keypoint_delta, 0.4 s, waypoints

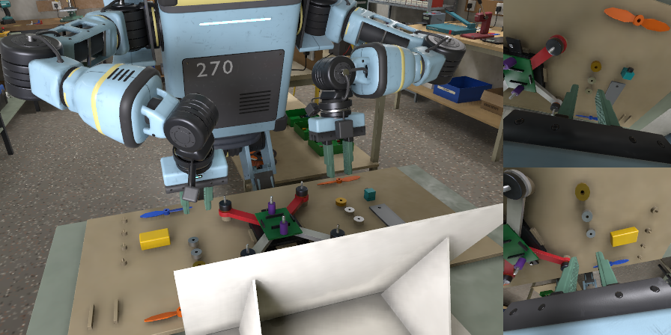R -125 419 672, -10 94 33, -96 -1 -27, 31. L 175 417 791, 7 97 -25, 96 0 27, 31. Base. Camera 525, -2 45 89, 100 4 0

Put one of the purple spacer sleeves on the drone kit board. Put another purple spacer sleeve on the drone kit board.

R662498488500500500500501500 L354497449510501503491501498 B500500500
